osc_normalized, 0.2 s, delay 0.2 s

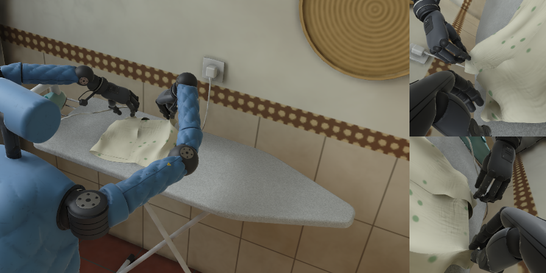R 741 -160 955, 34 -9 -94, 16 99 -4, 0, tips 15 42 122, 24 55 126, 6 49 123, -13 48 121. L 716 18 926, 41 -2 -91, -30 94 -15, 33, tips 17 -22 124, 26 -71 125, 6 -71 124, -15 -72 121. Camera -645 -861 1930, 77 31 -56, 42 -91 7

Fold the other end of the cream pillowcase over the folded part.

[0.000, 0.000, 0.000, 0.000, 0.000, 0.000, 1.00, 0.000, 0.000, 0.000, 0.000, 0.000, 0.000, 0.000, 0.000, 0.000, 0.000, 0.000, 0.000, 0.017, -0.005, -0.048, -0.007, -0.014, 0.015, 0.34, -0.001, -0.007, 0.000, 0.000, 0.000, 0.000, 0.000, 0.000, 0.000, 0.000, 0.000, 0.000]
